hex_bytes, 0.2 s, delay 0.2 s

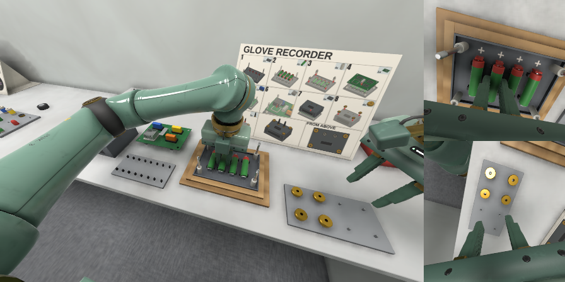R 283 241 122, 0 100 0, -25 0 97, 38. L 34 329 254, 0 100 0, 96 0 -27, 16. Base. Camera 1184, 0 70 71, 100 0 0

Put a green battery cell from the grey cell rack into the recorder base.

800800800800800800A767FF7FC813800800800E88800800800
